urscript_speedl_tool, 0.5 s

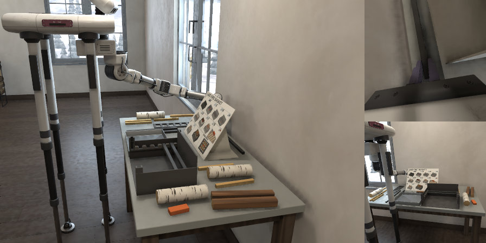R 268 645 1718, 14 81 -57, -97 0 -25, 16. Base. Camera 1424, 1 32 95, 100 -2 0

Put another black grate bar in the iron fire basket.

speedl(in_tool([-0.054, 0.002, -0.042, 0.00, 0.00, 0.00]), a=5)
rq_move(239)
set_base([0.000, 0.000, 0.000])
